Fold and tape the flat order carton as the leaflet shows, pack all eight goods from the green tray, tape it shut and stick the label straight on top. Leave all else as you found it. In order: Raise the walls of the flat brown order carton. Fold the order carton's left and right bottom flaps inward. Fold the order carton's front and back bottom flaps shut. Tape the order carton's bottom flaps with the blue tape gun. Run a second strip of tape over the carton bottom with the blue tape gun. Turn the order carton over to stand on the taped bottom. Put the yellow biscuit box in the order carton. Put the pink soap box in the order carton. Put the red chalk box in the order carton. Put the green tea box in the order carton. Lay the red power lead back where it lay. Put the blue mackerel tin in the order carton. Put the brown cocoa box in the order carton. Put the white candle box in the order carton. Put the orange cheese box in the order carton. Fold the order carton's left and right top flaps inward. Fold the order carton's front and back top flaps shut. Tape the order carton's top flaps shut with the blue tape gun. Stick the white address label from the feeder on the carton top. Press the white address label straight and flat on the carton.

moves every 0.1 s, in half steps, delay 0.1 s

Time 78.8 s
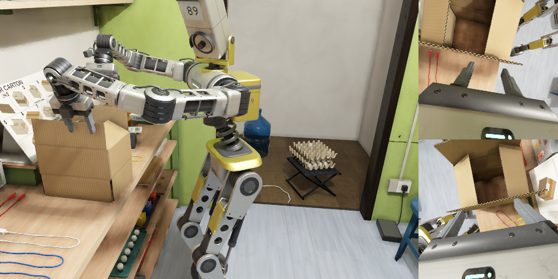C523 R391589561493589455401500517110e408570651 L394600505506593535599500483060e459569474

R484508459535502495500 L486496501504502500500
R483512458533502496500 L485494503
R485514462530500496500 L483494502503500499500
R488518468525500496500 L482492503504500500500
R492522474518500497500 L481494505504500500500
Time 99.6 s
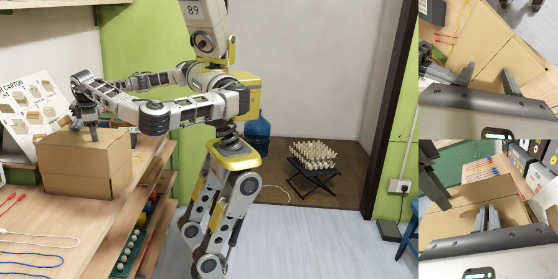C523 R371615548485547413402499517006e414597659 L395614534495594534522534409060e457579477

L503510502500526516500
L502510501500524516500
L501510498498522515500
L501512498495520513500
L500512500493518512500
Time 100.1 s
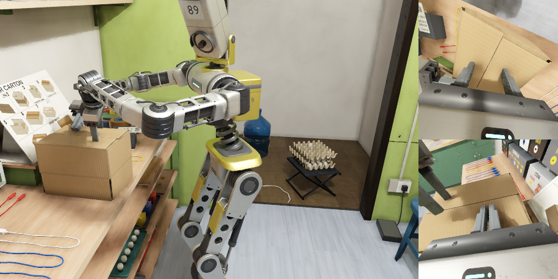C523 R371615548485547413402500517006e414597659 L397614534489593534497534406059e459580474

L500514500489514512500
L498514499485512510500
L498516499483510509500
L497516498482506508500
L496516500480502507500
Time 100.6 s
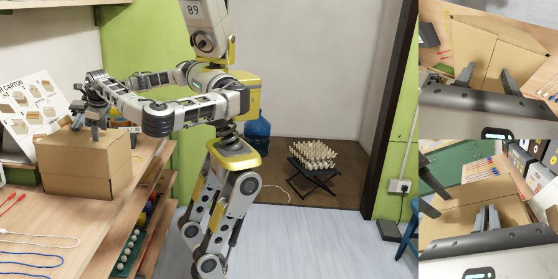C523 R371615548485547413402500517006e414597659 L398615535484596524485522404059e459578474

L496516500481502505500
L494516499484502504500
L495516497485500503500
L495514497487500502500
L495514497492502502500
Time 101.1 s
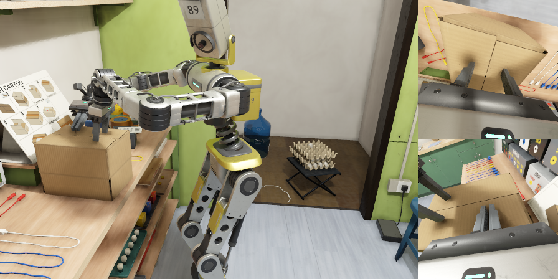C523 R371615548484547413402499517006e414597659 L398616535480598506484502401059e456575478

L494512499495502501500
hold
L495512497
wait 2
L495512497
hold
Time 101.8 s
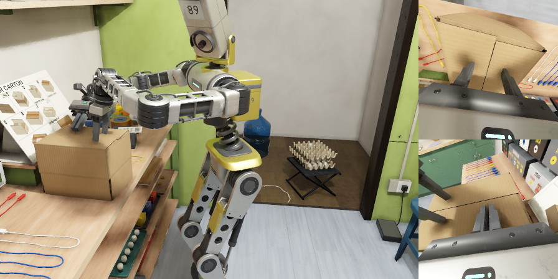C523 R371615548485547413402500517006e414597659 L398617535480598503483499402060e455574479

hold
R499494509503500499540
R499476518503500499540 L495514497500498500500
R498462524500500500540
R498466527500500500514
R499478530 L495516497499500502500
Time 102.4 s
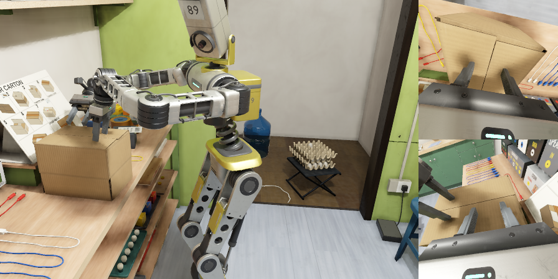C523 R371610552484548413402499517056e414595661 L398617535480598503483500401060e455575479

R499490534501500498500
R497500537502502497500 L495516497499500502500
R495502541502506497500 L495516497501500503500
R493504544503508495500 L495516497500500504500
R494504547503510495500 L495516497499500506500
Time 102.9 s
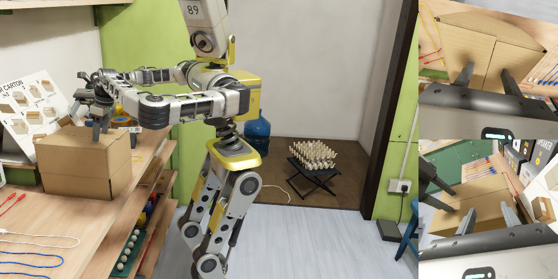C523 R371607562483549414402501520056e418593668 L398617535478597504483500401060e456575478

R492506551506514494500 L495516497500500507500
R490506557508516491500 L495516497500500507500
R488506560509518489500 L495516497501500510500
R489506563509522489500e516490516 L497516498501500510500e510502487
R490508566510524487500e528474532 L497516498501500510500
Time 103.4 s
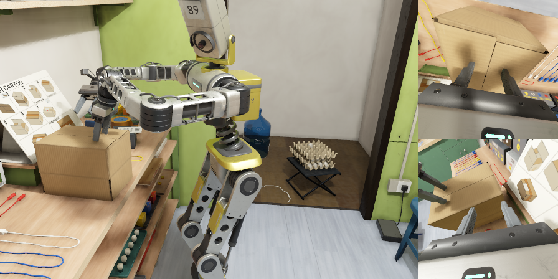C523 R369608579473557422408507537056e426589679 L398616535469595505483500401060e458575475

R488510569510526487500 L497516498501500510500
R486508573511528485500 L497516498501500510500
R485512574512530484500 L497516498501500510500
R484510576513530485500 L495516497500500512500
R484510576513530485500 L495516497502498513500
